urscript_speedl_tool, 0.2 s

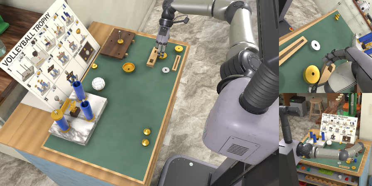R 109 808 798, 0 100 -1, -36 0 -93, 55, tips 12 5 105, 20 73 106, 5 73 105, -8 34 55. Base. Camera 866, 0 83 56, 100 1 0

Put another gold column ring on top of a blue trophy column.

speedl(in_tool([0.002, 0.005, 0.077, 0.00, 0.00, 0.00]), a=5)
rq_move(78)
set_thumb([0.000, 0.000, 0.000])
set_index([0.000, 0.000, 0.000])
set_middle([0.000, 0.000, 0.000])
set_ring([0.000, 0.000, 0.000])
set_base([0.000, 0.000, 0.00])
